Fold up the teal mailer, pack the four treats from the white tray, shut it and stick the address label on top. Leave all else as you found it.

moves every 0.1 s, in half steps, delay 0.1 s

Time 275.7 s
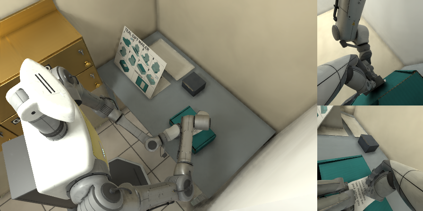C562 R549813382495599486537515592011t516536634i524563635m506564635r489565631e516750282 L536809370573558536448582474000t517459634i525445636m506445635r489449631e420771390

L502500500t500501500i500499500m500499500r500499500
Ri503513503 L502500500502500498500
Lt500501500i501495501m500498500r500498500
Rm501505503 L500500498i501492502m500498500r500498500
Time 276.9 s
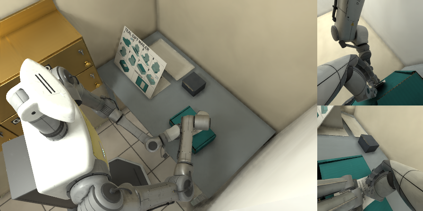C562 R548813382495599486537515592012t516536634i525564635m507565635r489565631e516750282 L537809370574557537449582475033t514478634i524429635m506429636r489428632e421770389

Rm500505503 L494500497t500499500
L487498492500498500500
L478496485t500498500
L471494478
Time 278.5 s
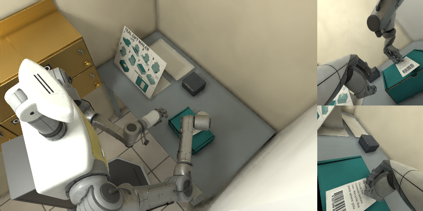C562 R548813382494599486537516592012t516536634i525564636m507566636r489565631e516749282 L497795385537585537434552446025t515470634i524429635m506429636r489428632e385772388

Ri502518502m500506502
R499520494
L502500500
Rm500505503
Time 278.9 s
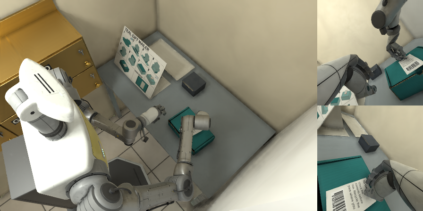C562 R548813382494599485537516592013t516536634i525566635m506567635r489565631e516749282 L497794386536585538434552445025t515470634i524429635m506429636r489428632e385772388

Rt500504499i501505502m500502501
Rt501510497i500498500m500498500 L502502502
R499520494t501514496i499494499m500497499 L504502503
R497520492t501511496i499495499m500497499
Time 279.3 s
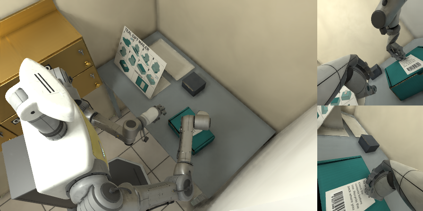C562 R548813383494599486537516592001t518545632i524562634m506563634r489565631e516749282 L497795387536585538434552445025t515470634i524429635m506429636r489428632e385772388

Rt498491502i501502501m500501501
R496518487i501506503m500503502
R498520488m500503503
R498522488i502508503m500504503
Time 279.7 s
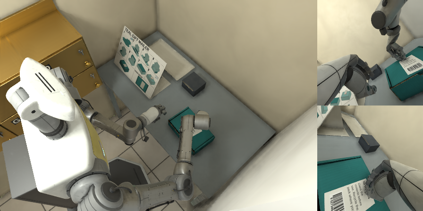C562 R548814383494599486537516592007t516538634i524560634m506562634r489565631e515749282 L497795387536585538434552445025t515470634i524429635m506429636r489428632e385772388

R492518485i502508503
R487516480i502509503m501505503
R483514477i502510503
R479514479i502508503
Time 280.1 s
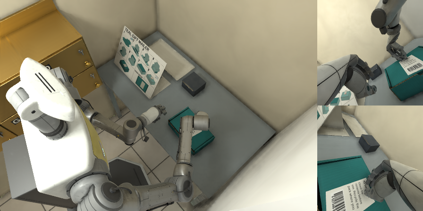C562 R547813381494599486537515592012t516537634i525565635m507565636r489565631e515750280 L497795387536585538434552445025t515470634i524429635m506429636r489428632e385772388

R482514483m500502502
hold
R493516493
Ri501503501
